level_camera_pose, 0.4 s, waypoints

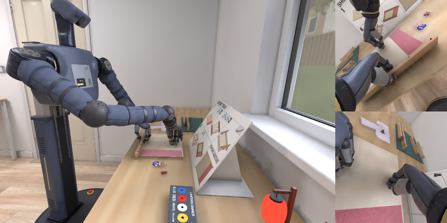R 29 384 853, 0 100 1, 40 -1 92, 0, tips 14 46 122, 21 50 125, 6 49 125, -12 51 122, -28 87 110. L -132 384 877, 3 100 -3, -98 4 18, 6, tips 15 -35 124, 20 -56 125, 3 -55 125, -13 -53 122, -27 -52 108. Base. Camera 408, 0 24 97, 100 -2 0
R507596463500600501540499592000t500500500i500500500m500500500r500500500l500500500 L467596469503600497402504518006t500500500i500500500m500500500r500500500l500500500 B500500500

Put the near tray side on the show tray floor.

R507599463500600500540500592000t506528483i498481491m499492495r500501500l500501500 L469596469503600497402504518000t504467485i500522489m501504498r500502499l500501500
